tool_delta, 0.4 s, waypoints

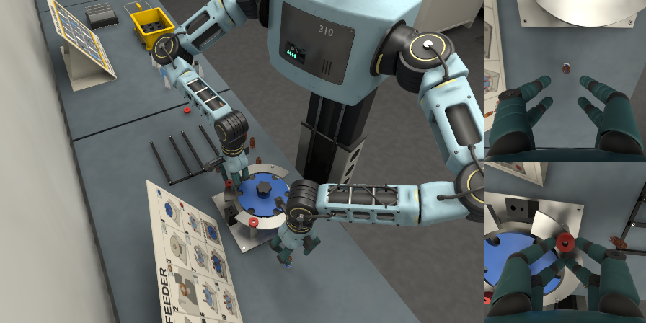R -39 810 626, 0 100 0, -57 0 82, 25, tips 18 -20 131, 19 21 131, -19 7 131, -19 -7 131. L 113 789 382, 0 100 0, 89 0 46, 40, tips 19 28 131, 19 -29 131, -19 -28 131, -19 28 131. Base. Camera 1753, -1 76 65, 100 2 0

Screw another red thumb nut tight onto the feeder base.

R502493501500500541482t500517494i500476491m500479488r500522488 L500500500500500500499t500500500m500500500r500500500
